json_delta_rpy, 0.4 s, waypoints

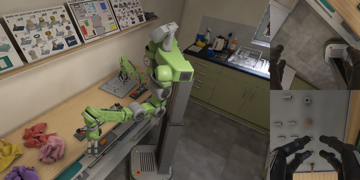R 318 -560 956, 0 1 -100, -82 57 1, 18, tips 18 -17 146, 18 17 146, -18 17 147, -18 -17 146. L 480 422 1146, 0 0 -100, 0 -100 0, 126, tips 18 74 147, 18 -74 147, -18 -74 147, -18 74 147. Base. Camera 311 1092 2068, -6 -80 -60, -100 4 5

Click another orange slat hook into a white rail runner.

{"right": {"position": {"x": -66.4, "y": -132.2, "z": -16.4}, "rotation": {"roll": -0.5, "pitch": 0.1, "yaw": 1.8}, "grip": 0.15, "index": {"index_x": 0.0, "index_y": 0.3, "index_z": 0.1}, "middle": {"middle_x": 0.0, "middle_y": 0.3, "middle_z": 0.1}, "ring": {"ring_x": 0.0, "ring_y": -0.1, "ring_z": 0.0}}, "left": {"position": {"x": 0.0, "y": -1.3, "z": 0.5}}, "base": {"forward": -0.1, "left": -0.1, "turn_left": 0.0}}
